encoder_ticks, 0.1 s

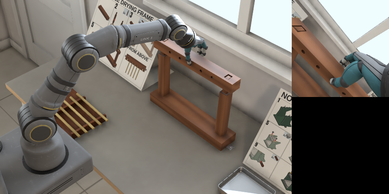R joints 21 30 8 70 7 42 -21, 631 -116 299, 5 -3 -100, 100 2 5, 38, tips 13 12 105, 17 63 105, 4 63 105. Torso joints 550. Base. Camera -356 -970 1280, 49 56 -67, 74 -67 -2
2285,2392,2141,2841,2132,2520,1814,38,13,12,105,17,63,105,4,63,105,550,0,0,2048

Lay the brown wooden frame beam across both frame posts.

2287,2390,2143,2858,2134,2506,1810,24,14,35,100,17,48,102,3,55,103,550,0,0,2048
